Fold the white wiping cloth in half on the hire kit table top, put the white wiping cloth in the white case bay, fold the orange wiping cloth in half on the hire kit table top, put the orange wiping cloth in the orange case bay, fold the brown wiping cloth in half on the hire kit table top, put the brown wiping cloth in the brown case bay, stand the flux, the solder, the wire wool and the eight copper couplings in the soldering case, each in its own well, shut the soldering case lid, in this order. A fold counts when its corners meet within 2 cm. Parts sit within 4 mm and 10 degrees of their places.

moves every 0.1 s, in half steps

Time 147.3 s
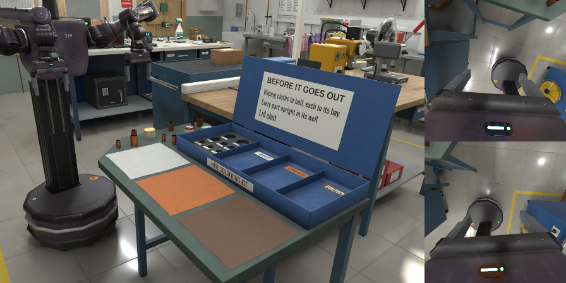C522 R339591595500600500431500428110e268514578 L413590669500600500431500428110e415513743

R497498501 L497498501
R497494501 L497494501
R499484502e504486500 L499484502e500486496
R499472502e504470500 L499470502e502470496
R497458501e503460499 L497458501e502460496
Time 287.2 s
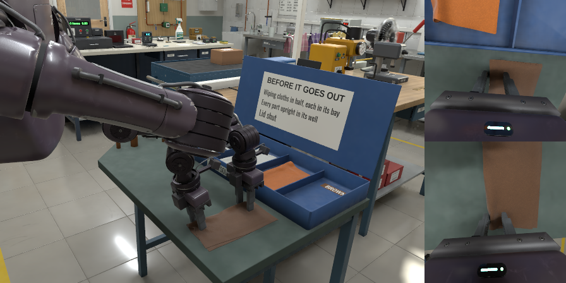C522 R496640443521597512560497420028e496541369 L530640468508600503560498420031e442574465

R502502496500500500496 L501502494502500501493
R503502495 L500502496
R503502495502500501496 L500502496500500500497
R503502495 L501504494
R503504495501500498496 L501502494500500500496
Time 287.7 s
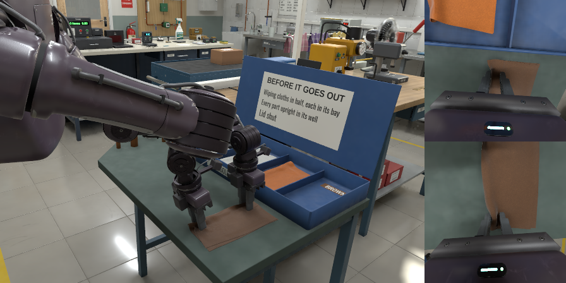C522 R496640443521597513560498420020e497541368 L530640467508600503560498420020e443574465

R503504493 L502502492
R503502495500500500496 L501502494502500501495
R503502493 L503504493
R503504495502500501497 L502504492500500500497
R503504493 L502502492
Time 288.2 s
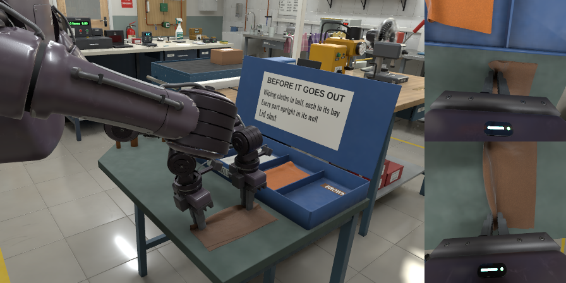C522 R497640442521597513560498420010e497541367 L531640466508600504560499420009e444574465

R503504493500500500497 L502502492500500500497
R504502491 L502502490
R504504491498500499495 L502504492
R504504491 L503502493
L504502491
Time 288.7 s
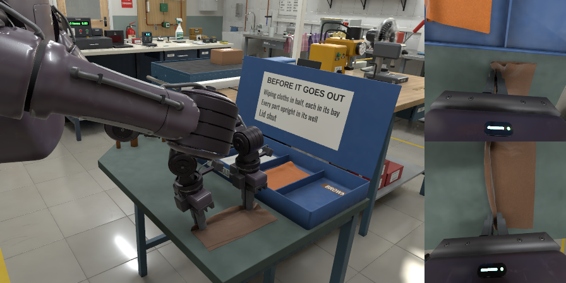C522 R498640441521597513560498420008e498541366 L532640466507600504560499420003e444573464

hold
L501502494
R502504492
hold
hold
R502496490 L502494492
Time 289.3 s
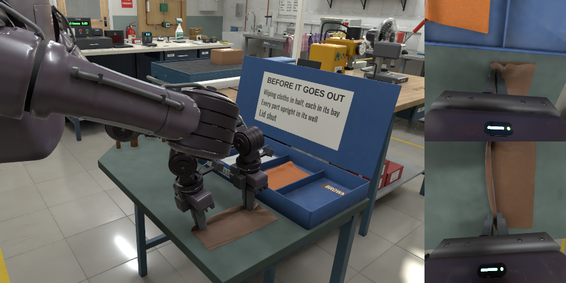C522 R498640441521597513560498420008e498541366 L532640465507600504560499420003e444573464

R503488488500500500500 L502486490
R502476490 L502474490499498497495
R502466492 L502464490
R502462490 L502462487
R503462488499500502500 L504462486
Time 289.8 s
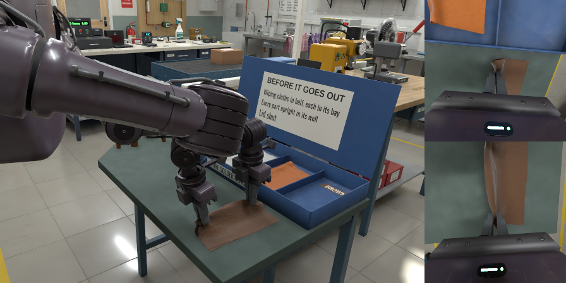C522 R499632438521597513560498420008e500538362 L533632463508600503560498420002e445574461

R507466486 L506464487
R510466487 L508464488
R511466485 L509464486
R512464484e510476487 L510462485499498497500
R512464484499498497500 L511462485
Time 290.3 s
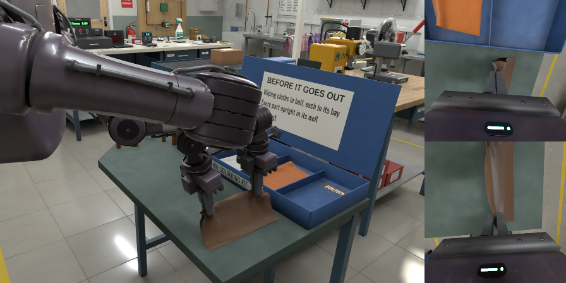C522 R503623435520597513560498420008e503532358 L536623460509600503561497421002e448573455

R513466482 L511462485498498499500
R514466484498496499500 L511464485498498499500
R514466484498496499500 L511466485498496499500
R514466484496496498500 L510466489498496499500
R513468486496496498500 L507468494499496497500
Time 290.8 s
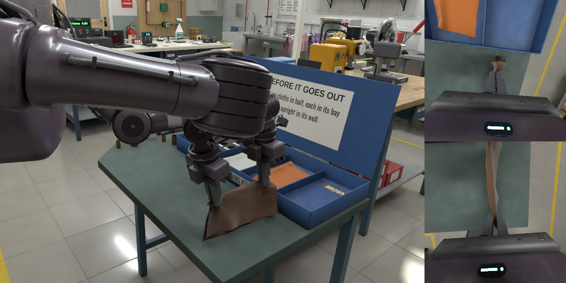C522 R507614431521597511563495423008e506527354 L540614457510599501563495423002e452570450

R514470489499496497500 L505468498499496497500
R515470492499496497500 L505468503498494499500
R519470493498494499500e504464500 L508468506498494499500
R521472497498492499500e505456498 L509470509499492497500
R522472500499490497500e504464497 L512472512499490497500
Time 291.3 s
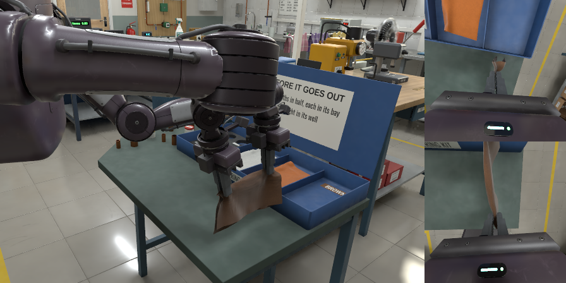C522 R512606429522597512568493427008e507519352 L543605458512599501568492427002e455567448

R523472502499490497500 L514472513499490497500
R529472505499490497500 L513474515499490497500
R532472506499488497500 L516472518500488496500
R531476508497486496500 L515476520499486497500
R528478511497488496500 L514476522499488497500
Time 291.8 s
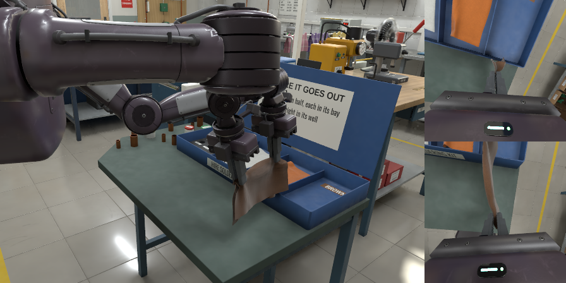C522 R521599431523596513575490435008e507513352 L548599463514599501576490435002e458564450

R522482510499490497500 L511480519499490497500
R517486506501492498500 L507486512499492497500
R508492502501496498500 L505490504
hold
hold
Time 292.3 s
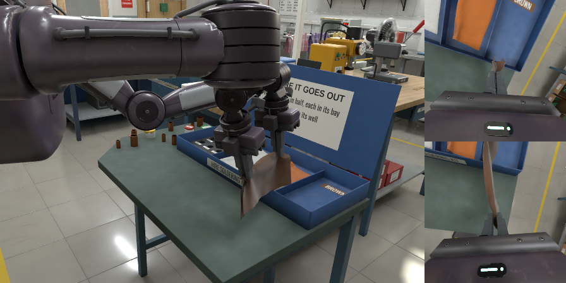C522 R524597433524596514578489439008e507511352 L550596466515599501578489439002e460562452

hold
hold
hold
L496498498
L494500499
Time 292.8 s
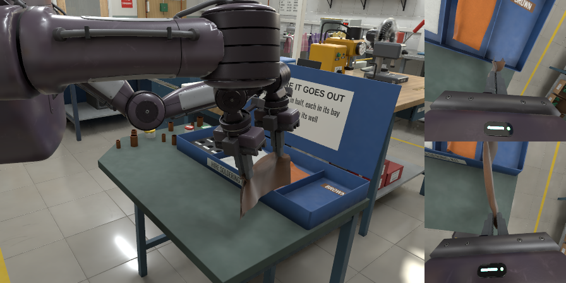C522 R524597433524596514578489438008e507512352 L550597466515599501578489439002e460562452

hold
L496498498
hold
hold
B501501499
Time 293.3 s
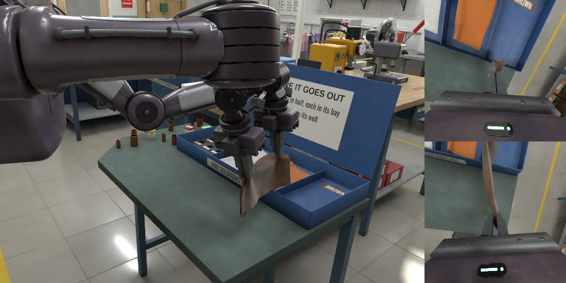C522 R524597433524596514578490438008e507512352 L549597466515599501578489439002e460562452

B505506496
B513515490
B521524483
B529531478
R501502507 B535538474
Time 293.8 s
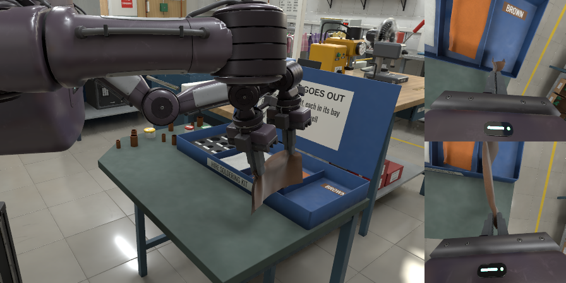C522 R534596440525596513574490434008e511512359 L561597471515599500575489434002e469562461

B540543470
B542545468
B543546467
B542545467
B540543468
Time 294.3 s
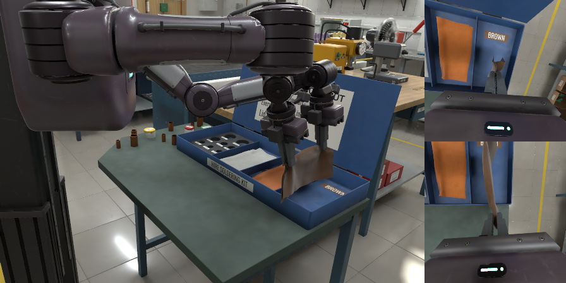C522 R556597453526596509566489425008e523512375 L587597481515599498566489426002e493562482

B537539472
B532534476
B525527481
B516519487
B508510493
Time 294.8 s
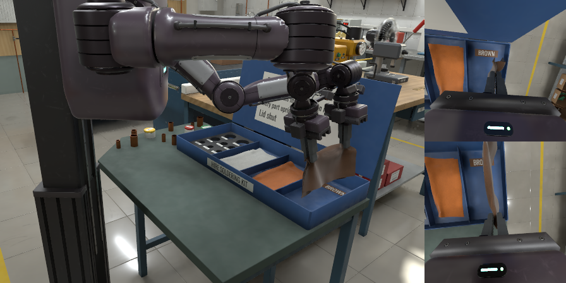C522 R571597460526596507560490421008e533511385 L604597486515599497560489421002e512562494

hold
hold
hold
hold
hold
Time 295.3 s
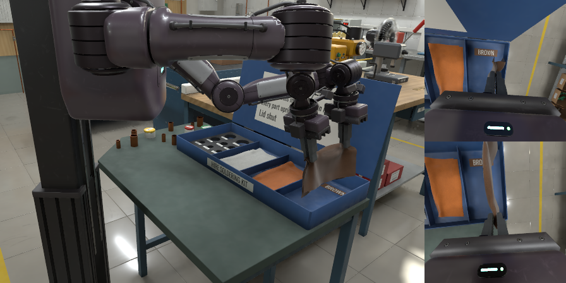C522 R570596459527596507560490420008e533512386 L603597485515599497560489421002e513562494

hold
hold
hold
hold
hold
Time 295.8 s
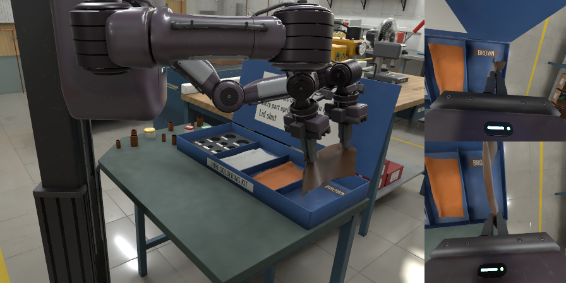C522 R570596459527596507560489421008e533512386 L603597485515599497560489421002e513562494

hold
R502506501 L501504503
R506512505498500499500 L507510503
R510518507 L513518506498500499500
R514522507499500497500 L515522505497500496500
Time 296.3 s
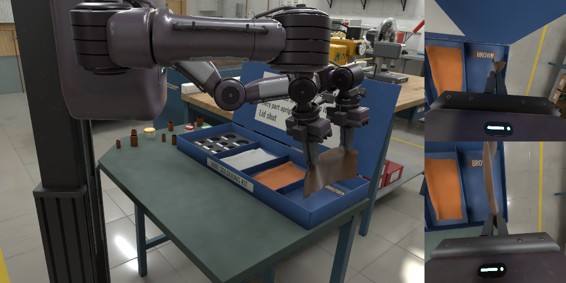C522 R573600461527596506560489421008e533513388 L606600486515599497560488421002e514561497

R514524504497500496500 L514524504
R511522501497500496500 L512524499499500497500
R506522496497500496500 L509524495497500496500
R502524492497500496500 L504524491
R502524490 L503522488497500496500
